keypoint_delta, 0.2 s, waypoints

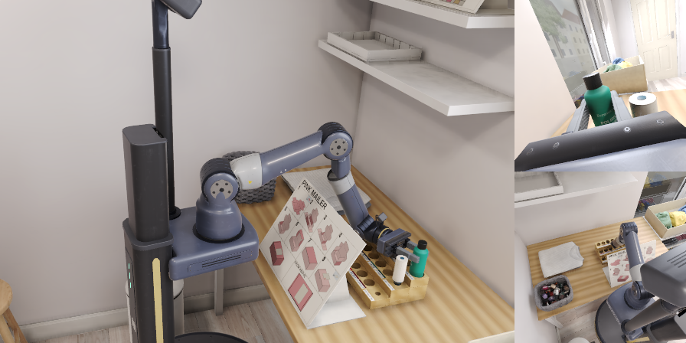R 532 885 1287, 63 -4 -78, -78 0 -63, 39. Base. Camera 1034, 2 44 90, 100 -4 0

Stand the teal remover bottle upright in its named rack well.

R500504501495500496505500503 B500500500
